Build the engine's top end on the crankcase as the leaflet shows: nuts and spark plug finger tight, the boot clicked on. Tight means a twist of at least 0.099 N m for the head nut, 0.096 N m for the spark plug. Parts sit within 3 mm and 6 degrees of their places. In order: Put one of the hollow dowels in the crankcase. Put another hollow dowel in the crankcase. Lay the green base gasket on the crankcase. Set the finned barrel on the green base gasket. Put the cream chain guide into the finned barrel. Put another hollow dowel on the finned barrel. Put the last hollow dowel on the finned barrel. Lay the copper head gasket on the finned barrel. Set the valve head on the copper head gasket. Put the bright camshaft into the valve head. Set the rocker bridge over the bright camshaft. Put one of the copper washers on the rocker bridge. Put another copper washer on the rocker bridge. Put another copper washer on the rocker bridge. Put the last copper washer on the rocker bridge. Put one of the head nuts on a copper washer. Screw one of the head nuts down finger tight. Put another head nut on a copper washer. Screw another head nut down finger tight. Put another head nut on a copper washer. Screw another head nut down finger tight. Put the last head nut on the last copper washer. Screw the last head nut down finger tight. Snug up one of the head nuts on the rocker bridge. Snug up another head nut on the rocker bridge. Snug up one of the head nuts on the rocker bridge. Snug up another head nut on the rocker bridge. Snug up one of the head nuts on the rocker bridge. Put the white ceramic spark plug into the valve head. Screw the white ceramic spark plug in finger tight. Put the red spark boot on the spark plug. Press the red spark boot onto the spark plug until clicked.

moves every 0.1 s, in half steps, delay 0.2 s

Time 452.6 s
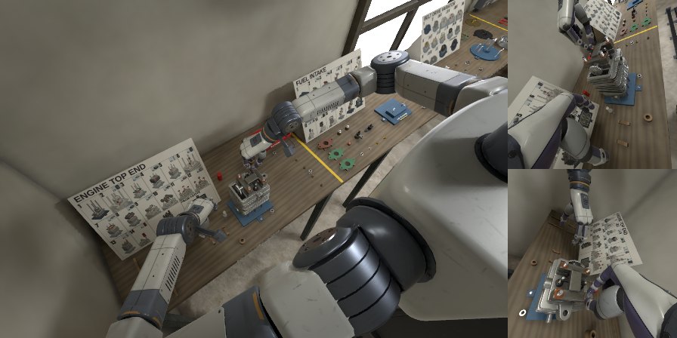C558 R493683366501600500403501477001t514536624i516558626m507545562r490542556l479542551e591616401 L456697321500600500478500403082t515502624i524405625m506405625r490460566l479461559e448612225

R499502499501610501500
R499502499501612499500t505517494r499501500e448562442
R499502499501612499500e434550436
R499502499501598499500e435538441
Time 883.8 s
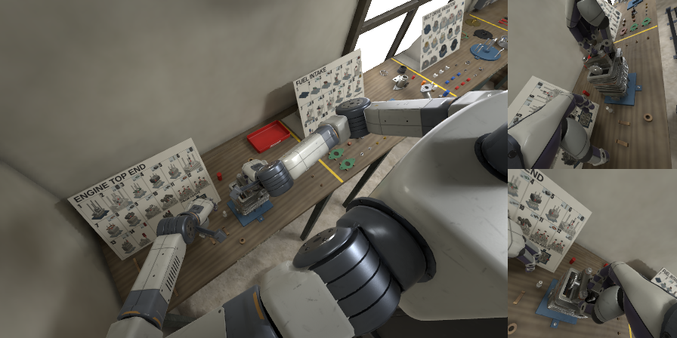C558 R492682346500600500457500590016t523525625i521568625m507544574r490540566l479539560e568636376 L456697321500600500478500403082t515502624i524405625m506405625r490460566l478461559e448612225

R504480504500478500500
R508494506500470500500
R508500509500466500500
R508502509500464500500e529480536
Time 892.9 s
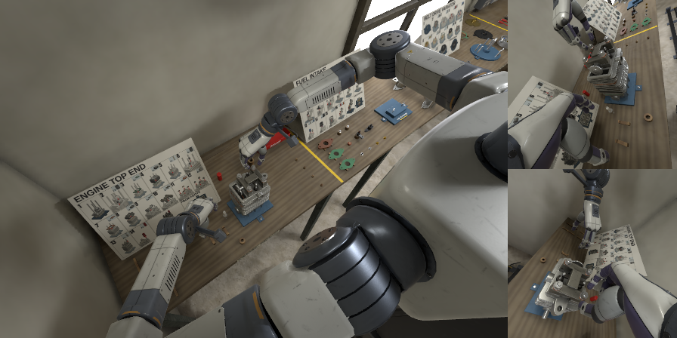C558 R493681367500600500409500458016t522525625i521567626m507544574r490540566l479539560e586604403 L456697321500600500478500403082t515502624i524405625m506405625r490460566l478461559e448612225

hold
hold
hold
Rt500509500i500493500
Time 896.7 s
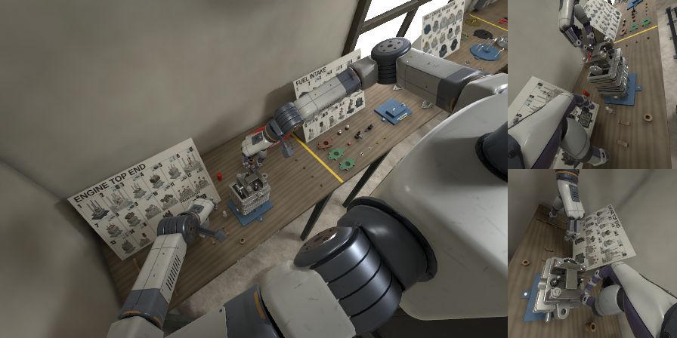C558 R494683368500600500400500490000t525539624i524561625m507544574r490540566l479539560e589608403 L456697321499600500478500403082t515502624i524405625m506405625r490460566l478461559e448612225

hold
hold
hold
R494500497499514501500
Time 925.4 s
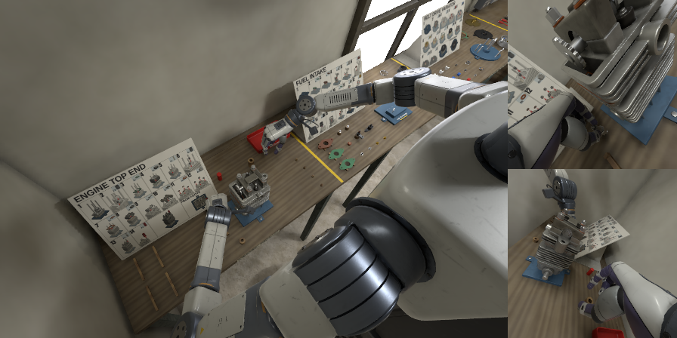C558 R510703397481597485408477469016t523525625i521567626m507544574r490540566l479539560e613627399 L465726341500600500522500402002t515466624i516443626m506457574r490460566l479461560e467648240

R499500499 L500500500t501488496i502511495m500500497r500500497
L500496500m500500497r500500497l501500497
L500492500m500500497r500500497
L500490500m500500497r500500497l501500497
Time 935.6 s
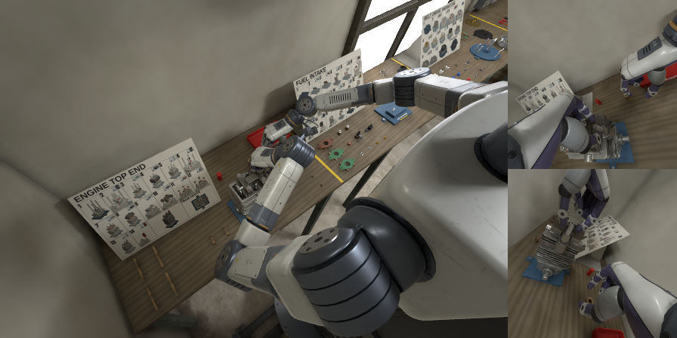C558 R510703397481597485408477469016t523525625i521567626m507544574r490540566l479539560e613627399 L503684363499600501582501443011t516471625i516434625m507457574r490460566l478461559e484660279

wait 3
L500500503t500494500i500504500
L501502504
Lt500494500i500504500
Lt499495500i500504500
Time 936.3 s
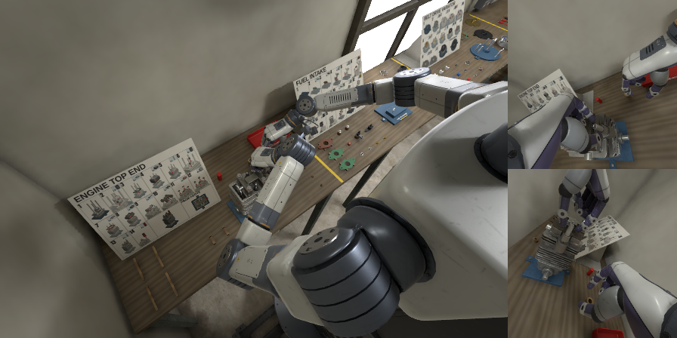C558 R510703397481597485408477469016t523525625i521567626m507544574r490540566l479539560e613627399 L503684363500600500584500446010t516470625i516435625m507457574r490460566l478461559e485660280

Lt499500499i500504500
Lt500500499i500505500
Li500505500
Li500505500
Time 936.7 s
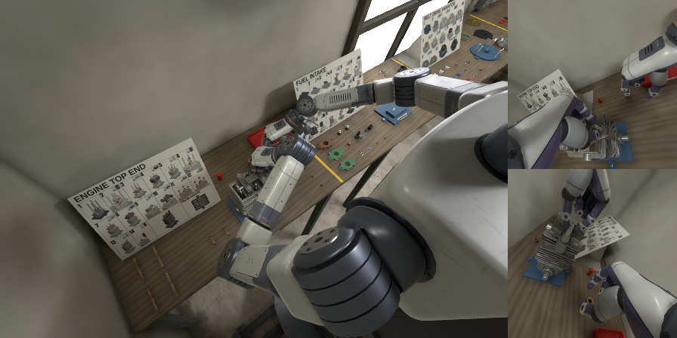C558 R510703397481597485408477469016t523525625i521567626m507544574r490540566l479539560e613627399 L503684364500600500584500446002t515465625i516440625m507457574r490460566l478461559e486660280

Lt500498499i500502499
L500500500500508500500t501494499i501505498m500500498r500500498l501500498
L500500500500522500500i501504498m500500497r500500497
L500500500500540500500t501494499m500500497l501500497
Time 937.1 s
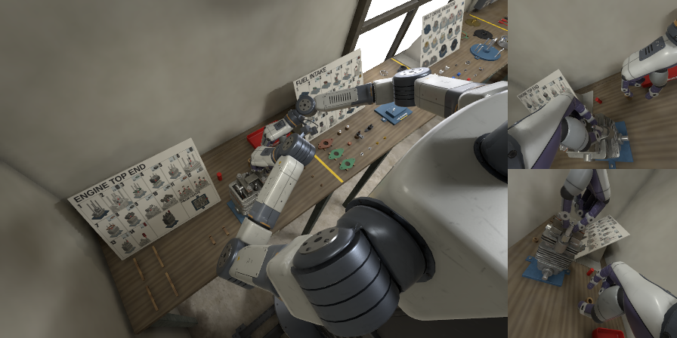C558 R510703397481597485408477469016t523525625i521567626m507544574r490540566l479539560e613627399 L503684364500600500584500446001t515467624i516444626m507457574r490460566l478461559e486660280

L497500500501560499500i501505498m500500497r500500497
L499500501501574499500t500495498m500500497r500500497l500500498e429466460
L499500501501578499500m500500497l500499498e423458463
L500500503500570500500
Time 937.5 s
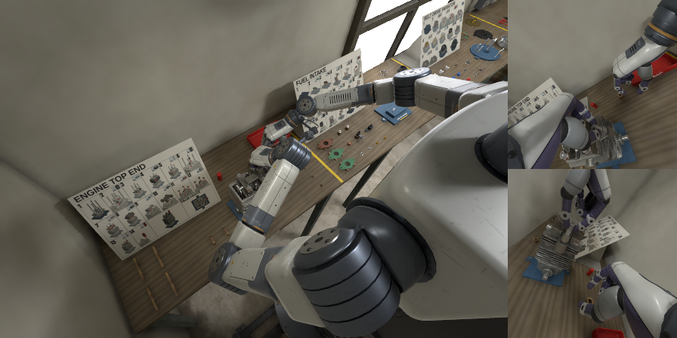C558 R510703397481597485408477469016t523525625i521567626m507544574r490540566l479539560e613627399 L503684364500600500569500427000t516465624i516444625m507457571r490460562l479461556e480658276

L500498503500558500500t498494499m500499498r500499499l500499499
L500498503501540499500
hold
hold
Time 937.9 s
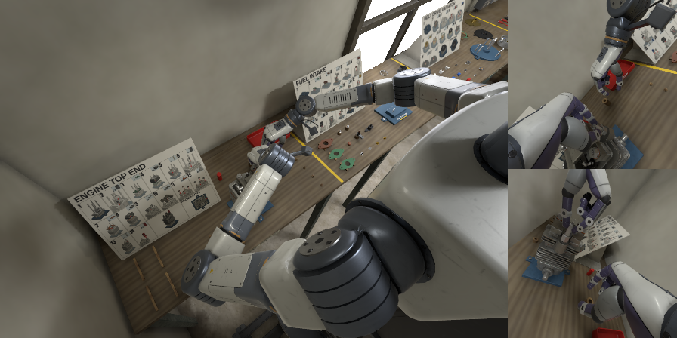C558 R510703397481597485408477469016t523525625i521567626m507544574r490540566l479539560e613627399 L503684364499600500529500404000t516465624i516444625m507456568r490460560l479460554e467651271

L497500503500500500500
hold
L499500501500502500500
L499500501500520500500
L499500501500542500500
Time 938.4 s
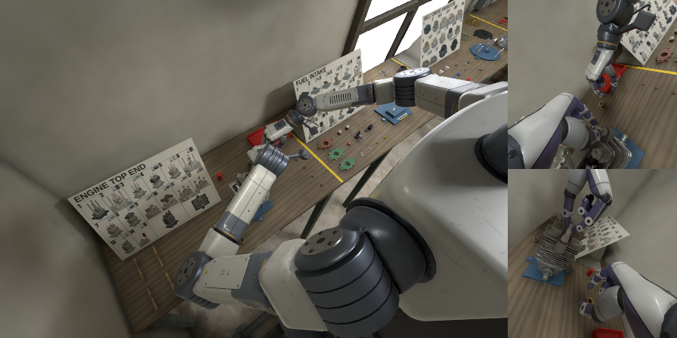C558 R510703397481597485408477469016t523525625i521567626m507544574r490540566l479539560e613627399 L503684364500600500521500402001t516466625i516444625m507455567r490459560l479460554e465649270

L499500501500572500500
L499500501500594500500
L499500501500606500500
L499500501499608499500
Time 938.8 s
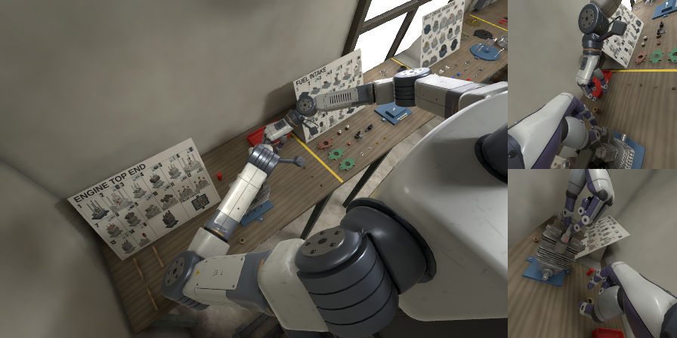C558 R510703397481597485408477469016t523525625i521567626m507544574r490540566l479539560e613627399 L504684364500600500497500400000t516465625i516445625m507455567r490459560l479460554e461645269

L499502501499610499500
L498502504500610497500
L498502504501610499500
L498500504500610497500
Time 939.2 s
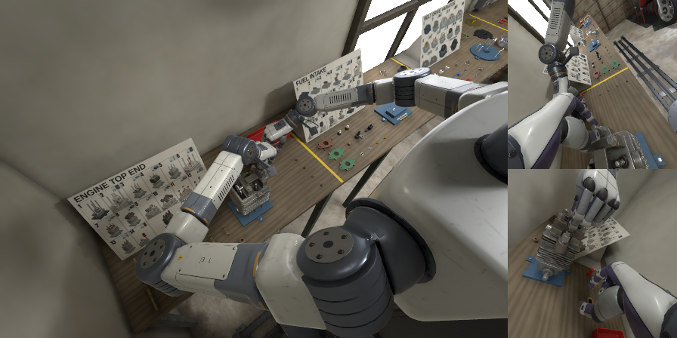C558 R510703397481597486408477468016t523525625i521567626m507544574r490540566l479539560e613627399 L504684364499600499433499426000t516465625i516444625m507455567r490459560l479460554e451632274

L500500503499612499500
L500500503499614499500
L501500501500612500500
L500500500500610500500
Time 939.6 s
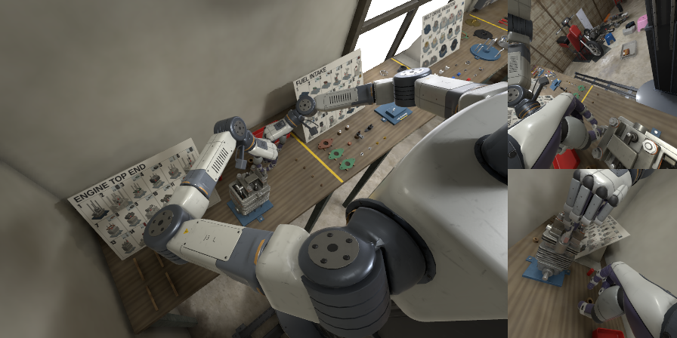C558 R510703397481597486408477468016t523525625i521567626m507544574r490540566l479539560e613627399 L504684364500600500400500497000t516465625i516444625m507455567r490459560l479460554e453629289

L501502499499610501500
L500502500499608501500
L501502501499592501500e540474567
L500502500499570501500e526470550
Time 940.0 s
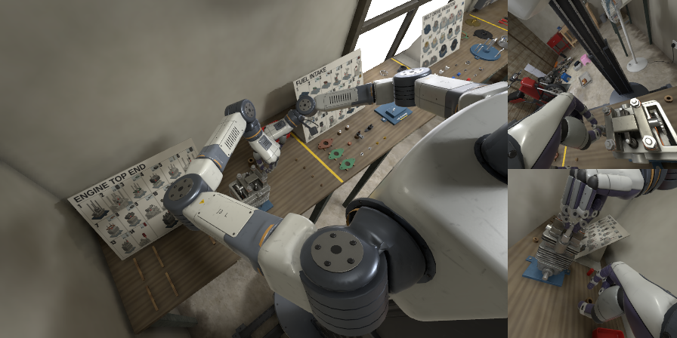C558 R510703397481597486408477468016t523525625i521567626m507544574r490540566l479539560e613627399 L504684364500600501423499563000t516465625i516443625m507455567r490459560l479460554e461626305

L500502500499540501500e515476530
hold
hold
hold
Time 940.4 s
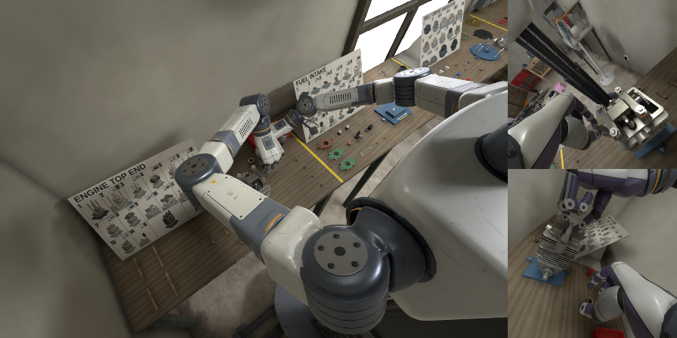C558 R510703397481597485408477468016t523525625i521567626m507544574r490540566l479539560e613627399 L504684364500600501453500588000t516464624i516443625m507455567r490459560l479460554e466621315

Lt499496498i501504499r500499499
L500500500t500499500i500501500r500500499
Lt500501500i500499500r500501500
L500500500t500503500i499497500r500500501
Lt500505500i499495500
Lt500506500i499493500m500501503r500500502l500500502
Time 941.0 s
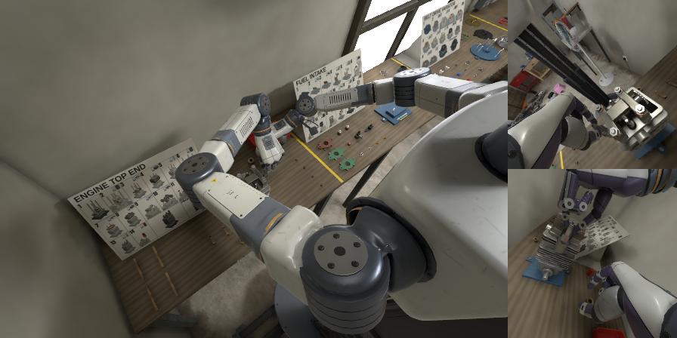C558 R510703397481597485408477469016t523525625i521567626m507544574r490540566l479539560e612627398 L504684364500600500454500589002t516465625i516442625m507455567r490459559l479460554e466620315

Lm500502504r500501504
Lm500501504r500501505
Lm500501503r500501503l500500502
L500498500500494500500m500500502r500500502
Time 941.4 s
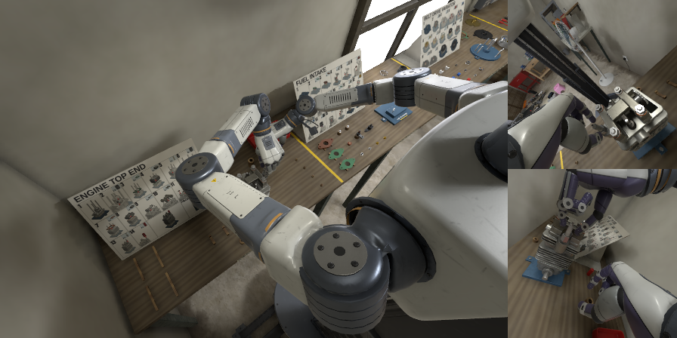C558 R510703397481597485408477469016t523525625i521567626m507544574r490540566l479539560e612627398 L504684364500600500454500589010t516471625i515436625m507457569r490460562l479460555e466620315

L501496501500486500500t499500500m499500502l500500502
L500496500500472500500l500501503
L500496500500456500500m500499502
R500500500 L500498500500432500500
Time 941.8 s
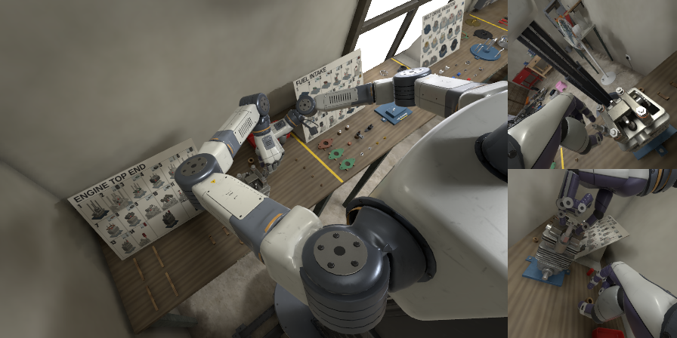C558 R510703397481597485408477469016t523525625i521567626m507544574r490540566l479539560e612627398 L504684364500600500449500586011t515472624i515434625m506457573r490460565l479460558e466621315

L500498500500412500500e459516440
L500498500501402499500
L497498500501398499500
L500498500501398499500
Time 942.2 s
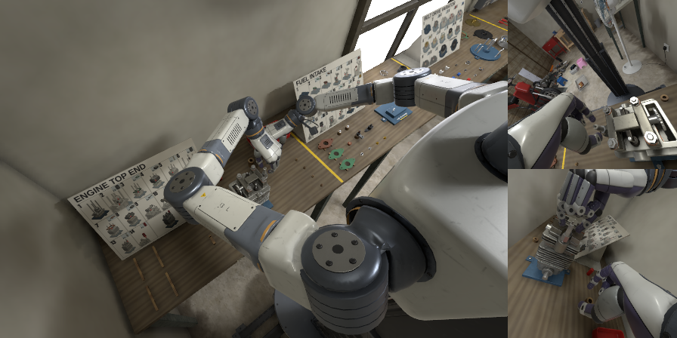C558 R510703397481597485408477469016t523525625i521567626m507544574r490540566l479539560e613627398 L504683364499600500416499554012t515472624i515434625m507456574r490460566l478461560e461623307

L500500500501398499500
L501500501501398499500e465508414
L499500501501398499500
L499500501501398499500
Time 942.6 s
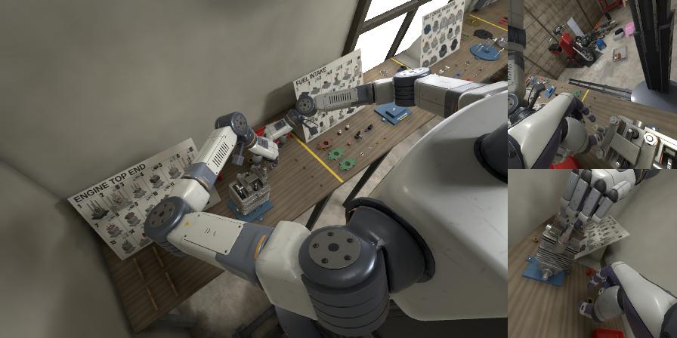C558 R510703397481597485408477469016t523525625i521567626m507544574r490540566l479539560e613627399 L504683364499600500400499490012t515472624i515434625m507456574r490460566l478461560e453627292

L499500501500396500500
L500498500500396500500
L501498501501398501500
L501500501503400500500
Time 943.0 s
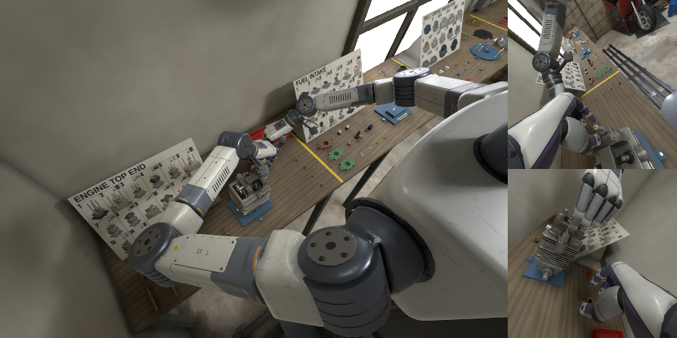C558 R510703397481597485408477469016t523525625i521567626m507544574r490540566l479539560e613627399 L503683364500600499428499430012t515472624i515434625m507456574r490460566l478461560e449628278

L500502503503398500500
L499502501501398501500
L497502500500396503500
L499502499500396503500
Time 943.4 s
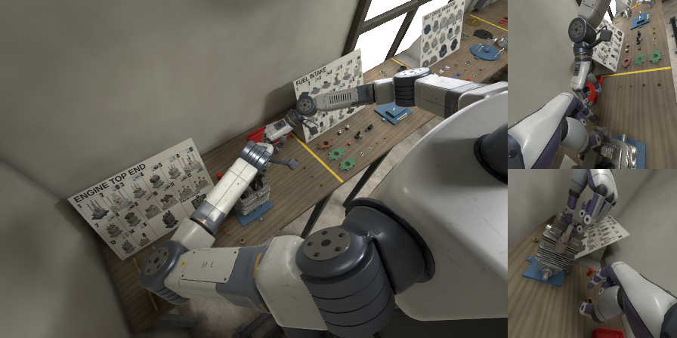C558 R510703397481597485408477469016t523525625i521567626m507544574r490540566l479539560e613627399 L503683364501600500478500402012t515472624i515434625m507456574r490460566l478461560e453635271

L499504499500396503500
L499504499499396501500
L499504499499400501500
L501504499499416501500
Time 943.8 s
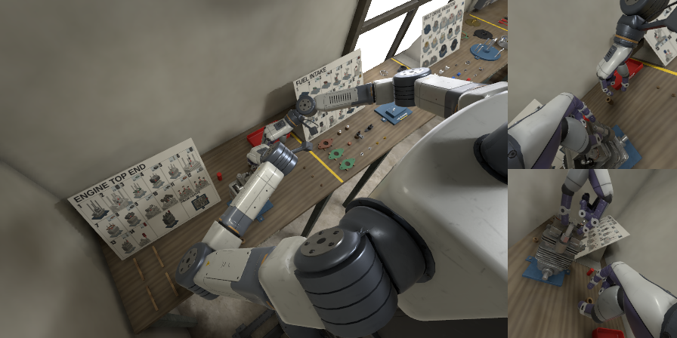C558 R510703397481597485408477469016t523525625i521567626m507544574r490540566l479539560e613627399 L503683364501600500551500414012t515472624i515434625m507456574r490460566l478461560e466649274

L503506500499436501500
L501504499497462503500
hold
hold
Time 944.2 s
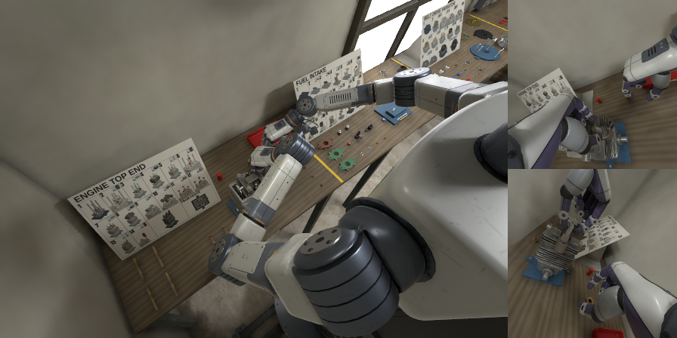C558 R510703397481597485408477469016t523525625i521567626m507544574r490540566l479539560e613627399 L503684364501600501587500450012t515472624i515434625m507456574r490460566l478461560e481657282

hold
hold
Lt500495500i500505500
hold
Lt500495500i500505500
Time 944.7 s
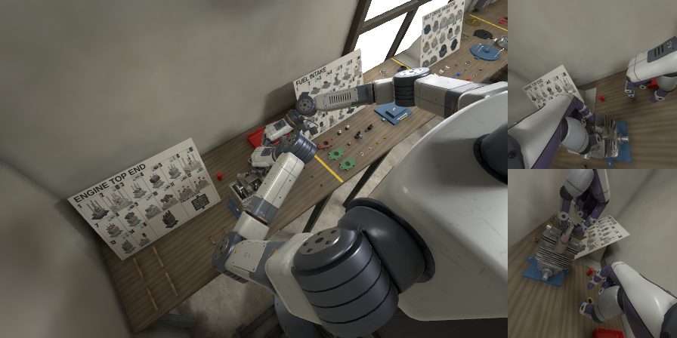C558 R510703397481597485408477469016t523525625i521567626m507544574r490540566l479539560e613627399 L503684364500600500589500453012t515472624i515434625m507456574r490460566l478461560e483658284

Lt500495500i501505500
L499500499t500495500i501505500
Lt500500499i501505500
Lt500501499i500505500
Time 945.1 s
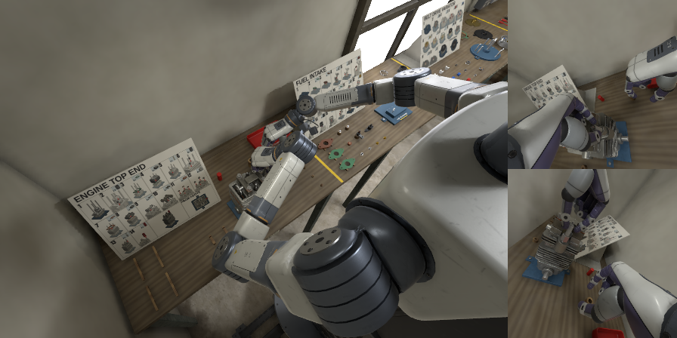C558 R510703397481597485408477469016t523525625i521567626m507544574r490540566l479539560e613627399 L503684364500600500588500453004t515467625i516440626m507456574r490460566l478461560e483658284

Lt500496499i500502499
Lt501490498i501505498m500500498r500500499l500500498
Lt501489498m500500497r500500497l501500497
Li501505498m500500497
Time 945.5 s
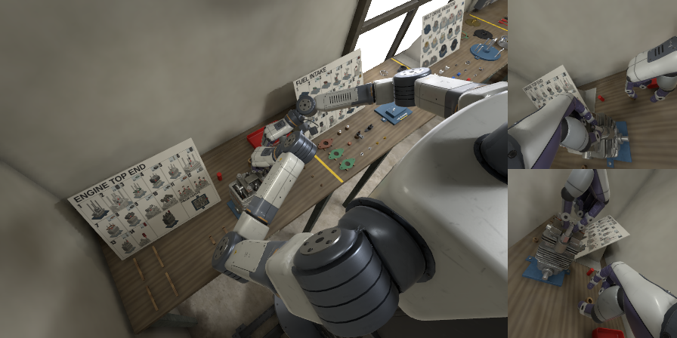C558 R510703397481597485408477469016t523525625i521567626m507544574r490540566l479539560e613627399 L503684364500600500588500453002t515467624i516444626m507456574r490460566l478461560e483658283

L500502500t500492498m500500497r500500497l501500497
L500502500m500500497r500500497e494496500
Lm500500497l500500498
Lm500500497r500499498l500499498
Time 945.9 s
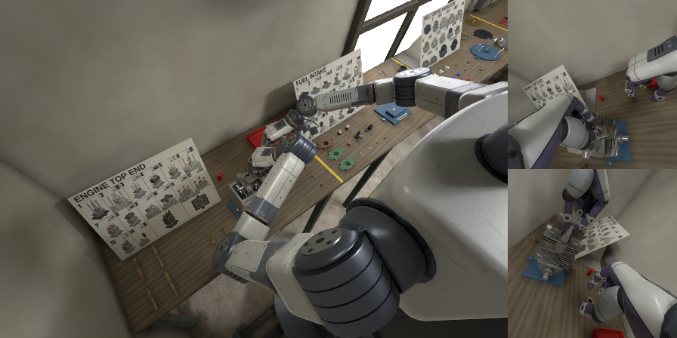C558 R510703397481597485408477469016t523525625i521567626m507544574r490540566l479539560e613627399 L503684364500600500588500453000t515465625i516444625m507456571r490460563l479461557e483658283

hold
Lm500500497r500499498
hold
hold
Lr499499499l500499499
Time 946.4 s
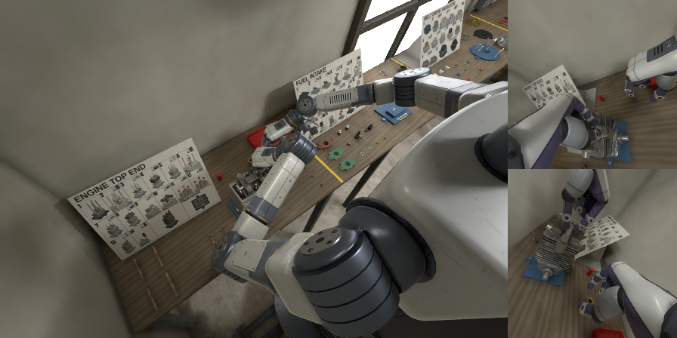C558 R510703397481597485408477469016t523525625i521567626m507544574r490540566l479539560e613627399 L503684364500600500588500453000t515465625i516444625m507456566r490459559l479460554e482657284

L500502500500502500500
L500502500500518500500
L500502500500538500500
L499500501500564500500
L499500501501582499500e423462454
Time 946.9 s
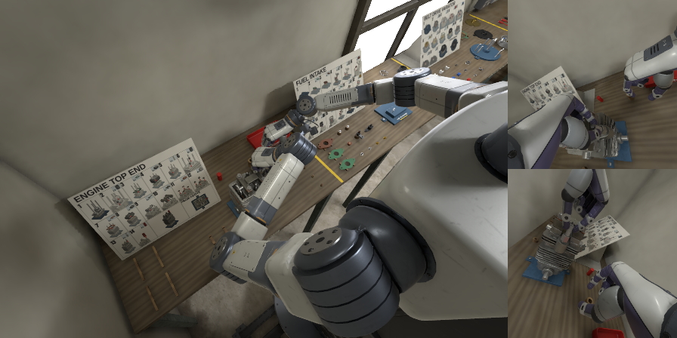C558 R510703397481597485408477469016t523525625i521567626m507544574r490540566l479539560e613627399 L503684364500600500585500447000t515464625i516443625m507456565r490458558l478458553e482657283

L499500501501594499500e413450450
L500500503501598499500e416442456
L500502503500600500500e422436464
L500502503501598499500
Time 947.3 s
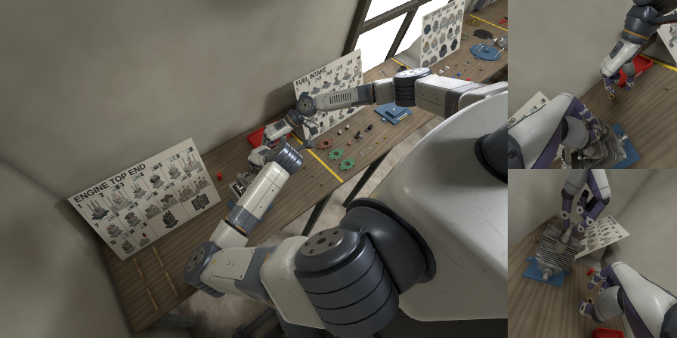C558 R510703397481597485408477469016t523525625i521567626m507544574r490540566l479539560e613627399 L503684364500600500554500416000t516465625i516444625m507456565r490458558l478458553e469651276

L500502503500598497500
L501502504500598497500
L503502503500598497500
L501502501500598497500
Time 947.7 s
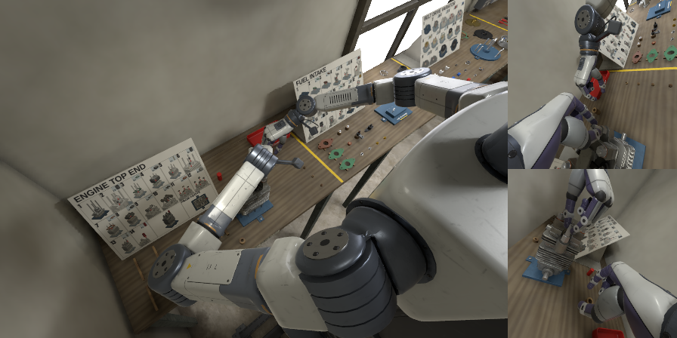C558 R510703397481597486408477468016t523525625i521567626m507544574r490540566l479539560e613627399 L503684364499600499484499401000t516465625i516444625m507456565r490458558l478458553e456639271

L501502501500598497500
L501502501501598499500
L501502501501598499500
L501502501499598499500
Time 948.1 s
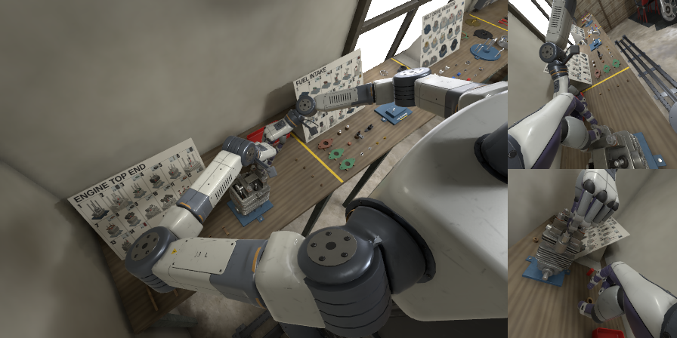C558 R510703397481597485408477469016t523525625i521567626m507544574r490540566l479539560e613627399 L503684364499600500429499430000t516464625i516444625m507456565r490458558l478458553e448627276

L501502501499598499500
L501502501499600499500
L501502501499600499500
L503502500500598500500
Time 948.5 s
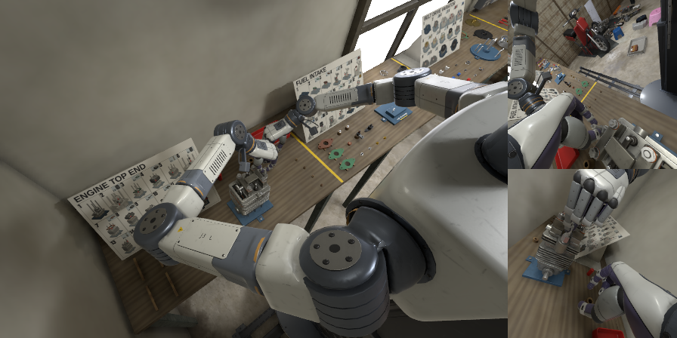C558 R510703397481597486408477468016t523525625i521567626m507544574r490540566l479539560e613627399 L503684364500600500401500486000t516464625i516444625m507456565r490458558l478458553e450625287

L503502500500600500500t498494498i501507498
L503502500499600501500e545480582
L503502500499600501500e548476579
L503502500499596501500e545476570
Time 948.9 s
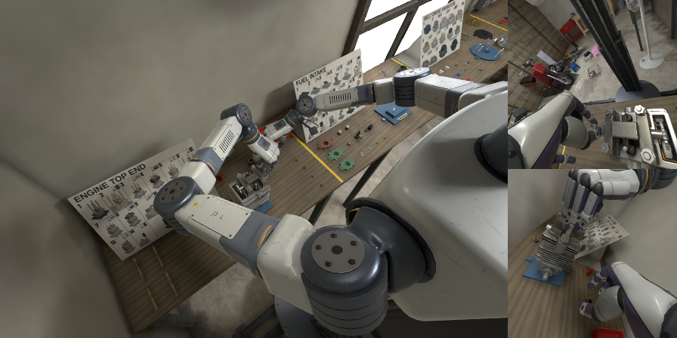C558 R510703397481597486408477468016t523525625i521567626m507544574r490540566l479539560e613627399 L504685364500600501412500548000t516464624i516444625m507456565r490458558l478458553e457623302

L503500500499582501500
L501500501499560501500
L501500501499536501500
hold
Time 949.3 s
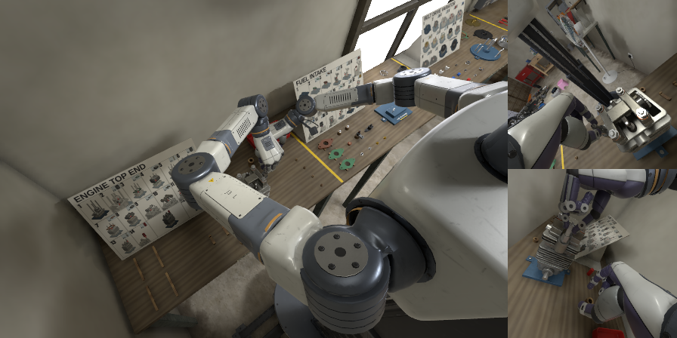C558 R510703397481597485408477468016t523525625i521567626m507544574r490540566l479539560e613627399 L504684363500600501452500588000t516465624i516444625m507456565r490458558l478458553e465619314

hold
hold
Lt499497499i501503499
Lt500499500i500501500
Lt500502500i500498500
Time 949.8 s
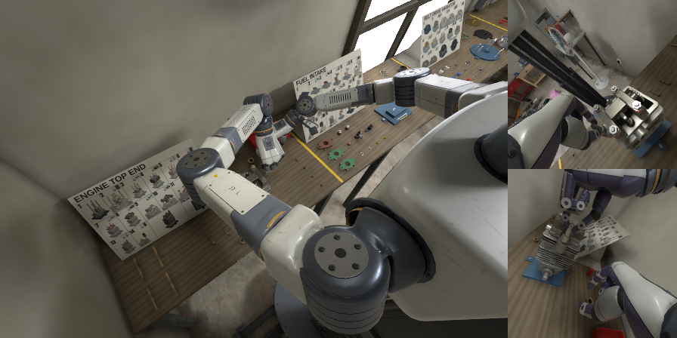C558 R510703397481597485408477468016t523525625i521567626m507544574r490540566l479539560e613627399 L503684363500600500462500593000t516464624i516444625m507456565r490458558l478458553e467618317

Lt500504500i499496500
Lt499507500i499493500m500500502r500500502l500501501
Lt499505500i499494500m500501505r500500503l500500503
Lt499502500m500500504r500500504l501502505
Lm499499504r500500504l501501504
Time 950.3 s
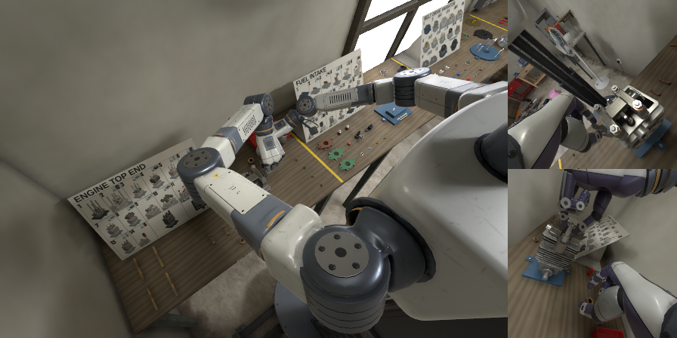C558 R510703397481597485408477469016t523525625i521567626m507544574r490540566l479539560e613627399 L504685364500600500462500593008t516470625i516438626m507456566r490459559l478459553e467618317

L499498499500496500500m499499503l500500502
L500496500500492500500r500500502l500500502
L500494500500482500500m500500502r500500502
L500494500500470500500m500500502l501501502
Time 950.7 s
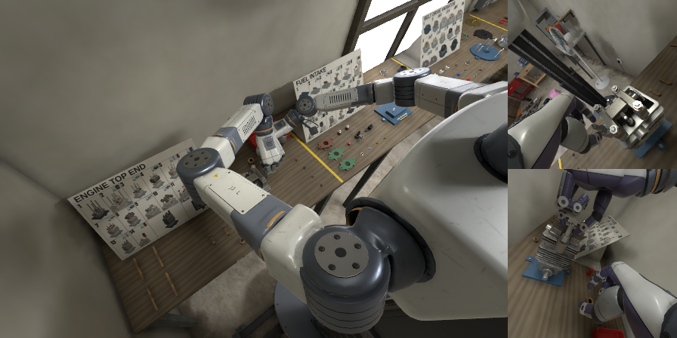C558 R510703397481597485408477469016t523525625i521567626m507544574r490540566l479539560e613627399 L504684364500600500462500592010t515471625i515435626m506456571r490459563l479460558e467618317

L497496500500458500500r500501501
L497496500500454500500r500501501
L499498501501440499500
L501498501501422499500e463512447
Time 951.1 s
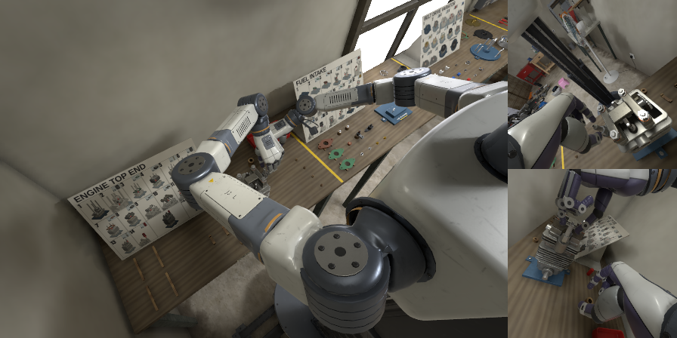C558 R510703397481597485408477469016t523525625i521567626m507544574r490540566l479539560e613627399 L504683364499600500443500582010t515471625i515435626m506456573r490459566l479461560e465619314

L500500503500406500500e455514433
L500500503500400500500e454514423
L500502500501398499500e457516414
L499500499501398499500e461512410
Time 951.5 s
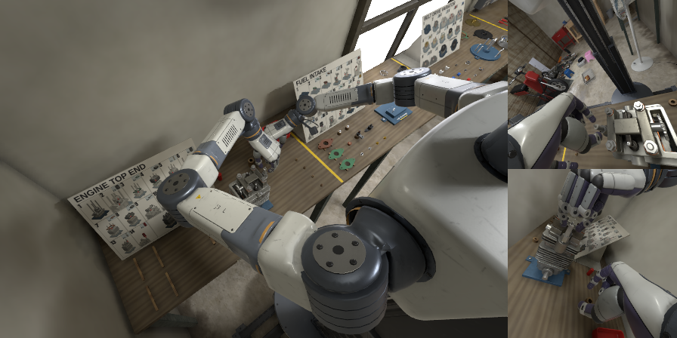C558 R510703397481597485408477469016t523525625i521567626m507544574r490540566l479539560e613627399 L504683364499600500410499543010t515471625i515435626m506456574r490460566l479461560e458621305

L499500499501398499500e465508412
L500500500501398499500e468504417
L500498500501398499500e475502424
L501498499501396499500e483508430
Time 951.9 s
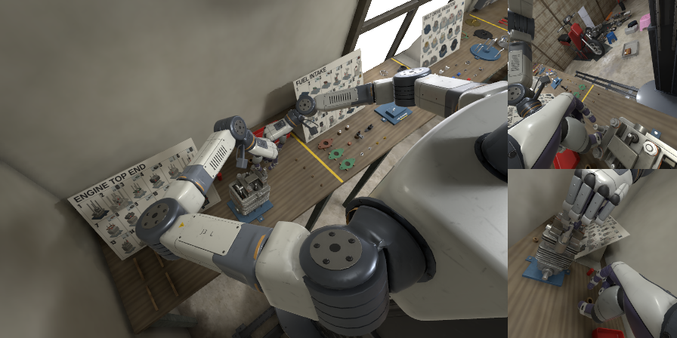C558 R510703397481597485408477469016t523525625i521567626m507544574r490540566l479539560e613627398 L503683364499600499403499477010t515471625i515435626m506456574r490460566l479461560e451624289

L501500499500396500500e503536434
L501500499501398501500e520554445
L500500500501398501500
L500500500501398501500
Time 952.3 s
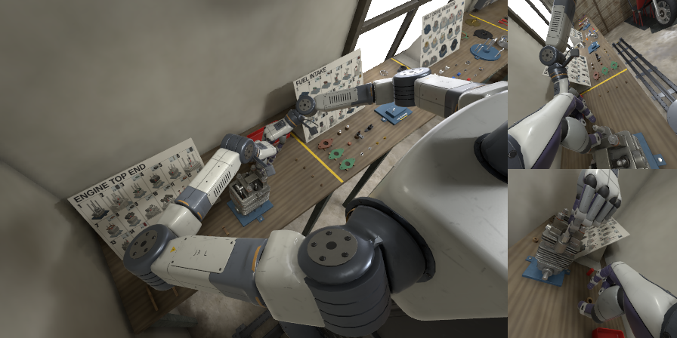C558 R510703397481597485408477469016t523525625i521567626m507544574r490540566l479539560e613627399 L504683364500600499432499427010t515471625i515435626m506456574r490460566l479461560e448626276

L500502503501396501500
L499504501501396501500
L499504501501396501500
L497504500500396503500
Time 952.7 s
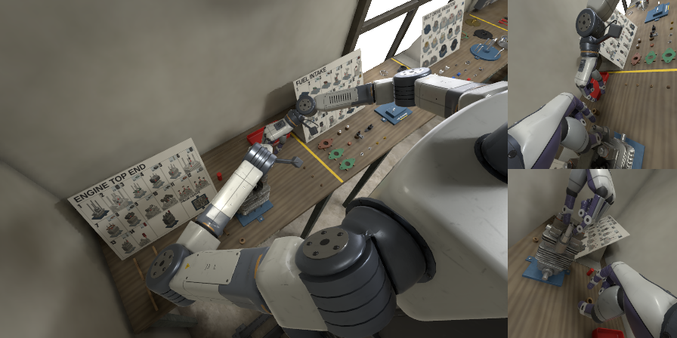C558 R510703397481597485408477469016t523525625i521567626m507544574r490540566l479539560e613627399 L503683364501600500500500400010t515471625i515435626m506456574r490460566l479461560e455638270

L499504501499396501500e585560549
L500504500499396501500e589552559
L500504500497408503500e584540556
L501504499497424503500e573530547
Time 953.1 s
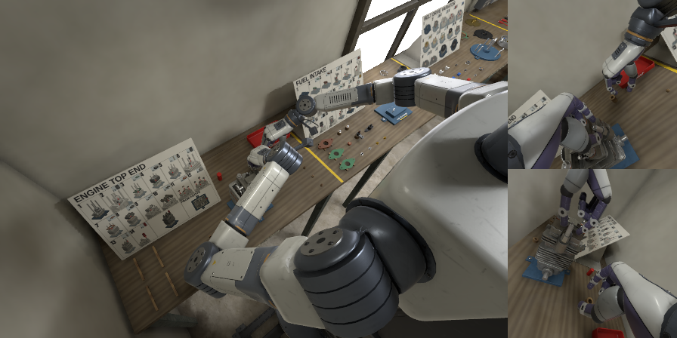C558 R510703397481597485408477469016t523525625i521567626m507544574r490540566l479539560e613627399 L503684364501600501556500417010t515471625i515435626m506456574r490460566l479461560e470651275

L501504499497450503500
hold
L499500499499492501500
hold
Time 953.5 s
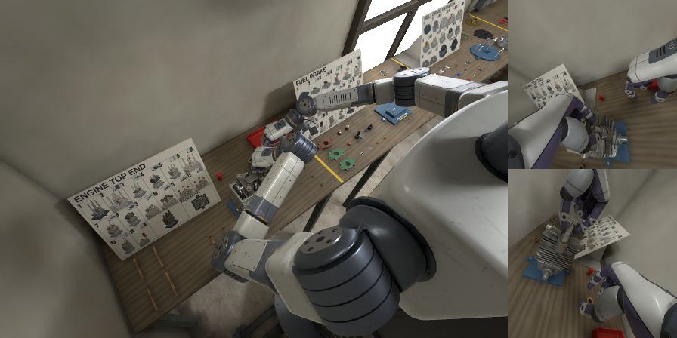C558 R510703397481597485408477469016t523525625i521567626m507544574r490540566l479539560e613627399 L503684364500600501590500457010t515471625i515435626m506456574r490460566l479461560e483657284

L500500500
hold
hold
hold
